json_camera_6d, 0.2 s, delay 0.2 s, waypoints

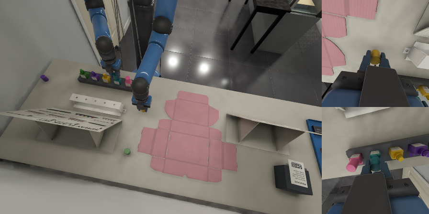R -270 -187 875, -5 44 90, -98 -19 3, 28. L -102 8 841, -5 44 90, -98 -18 3, 28. Base. Camera 827, 6 -44 -90
{"right": {"position": [-0.270, -0.187, 0.875], "rotation": [-0.181, 0.880, -0.440, -0.982, -0.186, 0.032], "gripper": 0.028}, "left": {"position": [-0.102, 0.008, 0.841], "rotation": [-0.180, 0.880, -0.440, -0.982, -0.184, 0.033], "gripper": 0.028}, "base": [0.000, 0.000, 0.000]}

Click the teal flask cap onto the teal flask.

{"right": {"position": [-0.270, -0.182, 0.886], "rotation": [-0.171, 0.882, -0.440, -0.984, -0.177, 0.026], "gripper": 0.019}, "left": {"position": [-0.102, 0.008, 0.841], "rotation": [-0.180, 0.877, -0.445, -0.982, -0.186, 0.030], "gripper": 0.019}, "base": [0.000, 0.000, 0.000]}
